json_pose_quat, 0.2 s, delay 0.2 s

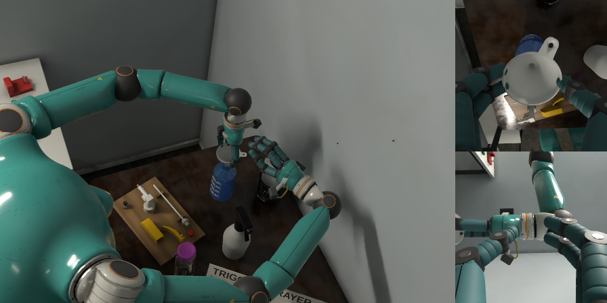R 562 -100 1077, -18 98 2, -3 -3 100, 31, tips 0 -25 146, 12 23 147, -12 23 147. L 584 10 908, 1 0 -100, -37 -93 0, 59, tips 0 40 145, 12 -36 146, -12 -36 147. Base. Camera -138 -643 2300, 42 39 -82, 78 -62 11
{"right": {"position": [0.562, -0.100, 1.077], "rotation": [0.052, 0.077, -0.696, -0.712], "gripper": 0.031, "thumb": [0.000, -0.025, 0.146], "index": [0.012, 0.023, 0.147], "middle": [-0.012, 0.023, 0.147]}, "left": {"position": [0.584, 0.010, 0.908], "rotation": [0.002, 0.982, -0.190, 0.003], "gripper": 0.059, "thumb": [0.000, 0.040, 0.145], "index": [0.012, -0.036, 0.146], "middle": [-0.012, -0.036, 0.147]}, "base": [0.000, 0.000, 0.000]}

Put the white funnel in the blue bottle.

{"right": {"thumb": [0.000, -0.024, 0.146]}, "left": {"position": [0.584, 0.010, 0.903], "rotation": [0.002, 0.982, -0.190, 0.004], "gripper": 0.045, "thumb": [0.000, 0.037, 0.145], "index": [0.012, -0.033, 0.146], "middle": [-0.012, -0.033, 0.147]}}
